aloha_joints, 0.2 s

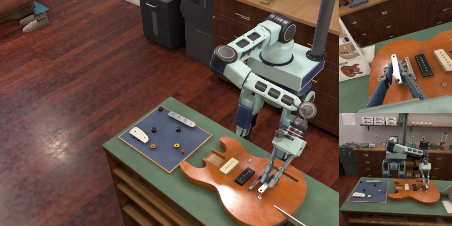R joints 9 85 76 112 -136 89 -70, 550 311 941, 72 -1 -70, -1 -100 -1, 18. Torso joints 432. Base. Camera 1390 715 2097, -51 -54 -67, -68 73 -7
[0.161, 1.490, 1.319, 1.961, -2.366, 1.548, -1.216, 0.13, 0.432, 0.000, 0.000, 0.000]

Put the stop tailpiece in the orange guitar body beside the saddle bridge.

[0.158, 1.494, 1.308, 1.959, -2.374, 1.542, -1.210, 0.07, 0.432, 0.000, 0.000, 0.000]
